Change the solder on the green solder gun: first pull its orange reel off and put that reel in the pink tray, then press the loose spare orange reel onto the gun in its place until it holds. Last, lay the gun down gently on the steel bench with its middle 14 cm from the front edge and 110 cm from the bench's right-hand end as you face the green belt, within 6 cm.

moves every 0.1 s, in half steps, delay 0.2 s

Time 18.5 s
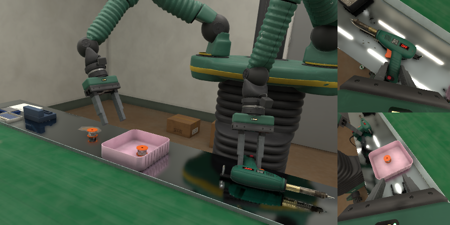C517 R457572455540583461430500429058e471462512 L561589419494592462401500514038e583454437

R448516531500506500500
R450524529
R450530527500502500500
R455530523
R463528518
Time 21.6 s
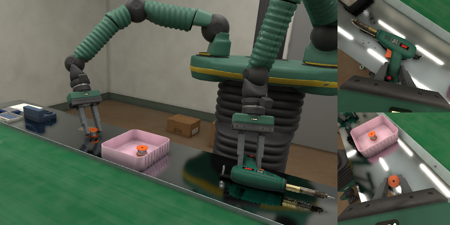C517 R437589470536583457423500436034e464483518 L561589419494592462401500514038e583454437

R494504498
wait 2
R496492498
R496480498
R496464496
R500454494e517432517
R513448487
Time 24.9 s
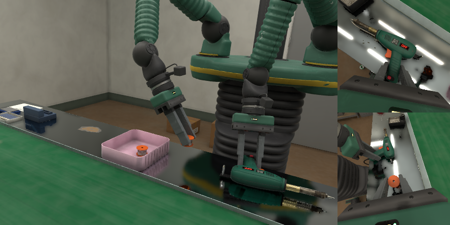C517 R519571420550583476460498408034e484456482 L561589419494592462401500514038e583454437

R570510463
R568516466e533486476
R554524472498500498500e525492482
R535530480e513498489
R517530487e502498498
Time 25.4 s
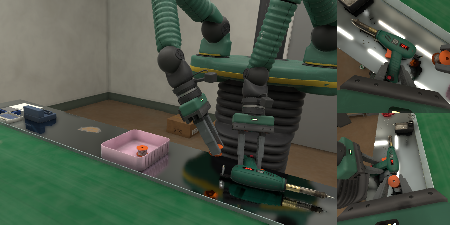C517 R538573412552583480467498406034e492458471 L561589419494592462401500514038e583454437

R505524492500500500500e498494504
R502514496
R500506496
hold
hold
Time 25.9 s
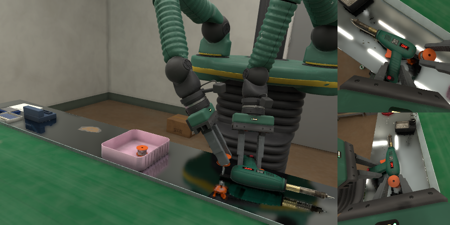C517 R542579410552583479467497406034e493463466 L561589419494592461401500514038e583454437

hold
hold
hold
R498502496
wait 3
R500504496
R502506494
R502506494
R502504494
hold
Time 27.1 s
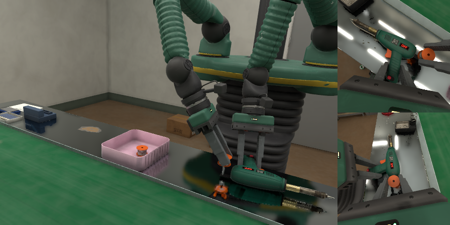C517 R543579410552583479467497406034e493463466 L561589419494592461401500514038e583454437

hold
hold
R496504496
R496506496
R496508496
hold
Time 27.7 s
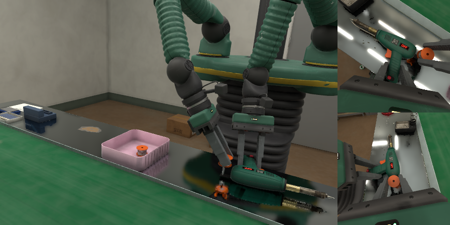C517 R543579409552583479467497406034e494463466 L561589419494592461401500514038e583454437

R498506494
R498508494
R498508496
R498508496
hold
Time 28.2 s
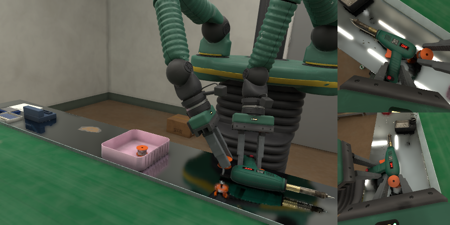C517 R543580409552583480467497406034e494464465 L561589419495592461401500514038e583454437

hold
hold
R498508496
R498512496
R498514496
R496514496
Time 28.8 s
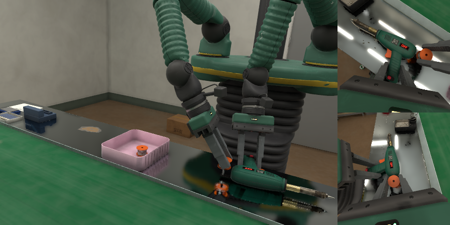C517 R543581409552583479467497406034e493465465 L561589419495592461401500513038e583454437

R496514496
R498514494
R498514494
R498514496
R498514496
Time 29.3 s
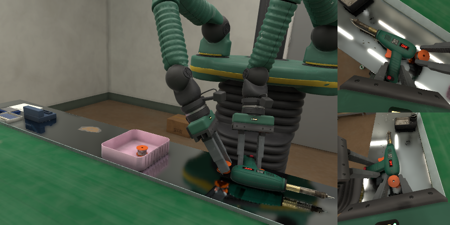C517 R543584409552583480467497406034e493468464 L561589419494592461401500514038e583454437

R498512496
R498510496
R498510496
R498510496
R498512496
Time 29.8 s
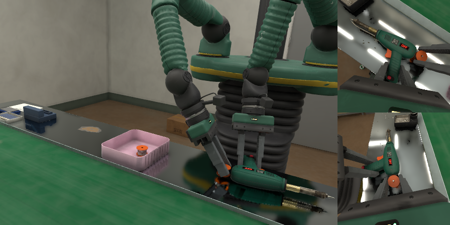C517 R543586409552583479467497406034e492470464 L561589419495592461401500514038e583454437

hold
hold
R498510494500500502509
hold
R498506496502500500509
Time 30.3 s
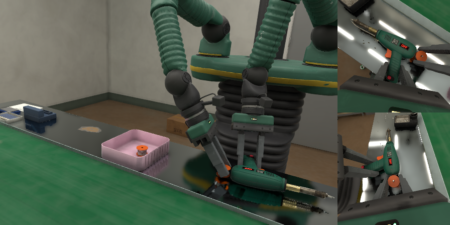C517 R543587409553582479467497406034e492470464 L561589419495592461401501514038e583454437

hold
R498504496
R498502496
hold
hold
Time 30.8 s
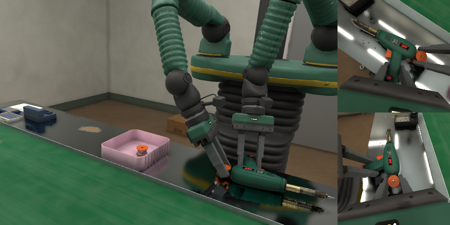C517 R543587409552583480467497406035e492470463 L561589419495592461401500514038e583454437

hold
R498500496
R498498496
hold
R498498496
R498496496
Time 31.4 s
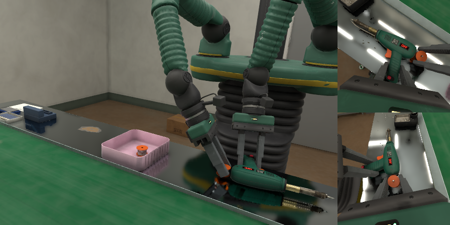C517 R543587409552583480467497406035e492470464 L561589419494592461401499514038e583454437

R498498496500500500509
hold
hold
hold
hold
hold
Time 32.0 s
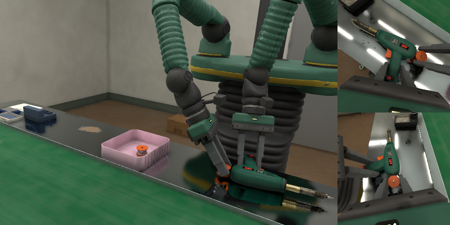C517 R543586409552583480467497405035e493469464 L561589419494592461401499514038e583454437

R498502496500502498525
hold
R498502496
hold
R494498498
R490488501
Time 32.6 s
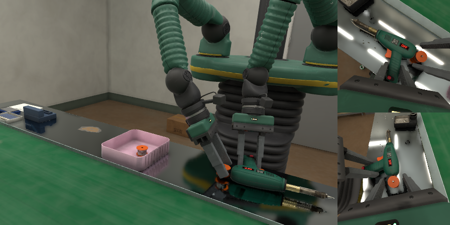C517 R543586409552583479467497406060e492469464 L561589419495592461401500514038e583454437

R480472503
R470458506
R461450513500502500503
R449448515502506502500
R441450520504512504504
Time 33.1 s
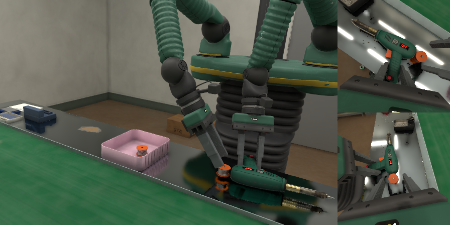C517 R538578411552583479466497406060e491464467 L561589419494592461401500514038e583454437

R437452522504514504500
R436454528504516504503
R434454528506516504500
R430458531506516504503e524430565
R426460533504516504500e526434566
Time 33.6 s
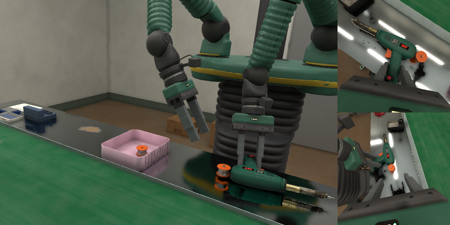C517 R523564418545585475455498411068e491450479 L561589419494592461401500514038e583454437

R424464537504516504503
R422468541506514504500
R419472541506514504503
R415474546504516504500
R419480545504516504500
